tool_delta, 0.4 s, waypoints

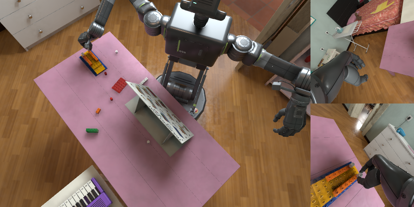R -405 1136 827, 0 100 0, -95 0 32, 5, tips 15 31 124, 16 57 126, 6 45 66, -10 42 58, -21 41 53. L 516 814 232, 0 100 0, 8 0 100, 26, tips 15 -26 124, 21 -67 126, 4 -67 125, -12 -68 122, -28 -70 109. Base. Camera 1223, 2 93 37, 100 -3 0

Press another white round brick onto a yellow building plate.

R501501510500500500495t501507498i501494498m500499500r500500500l500500500 L500500500t500500500i500500500m500500500r500499500l500500500 B500500500
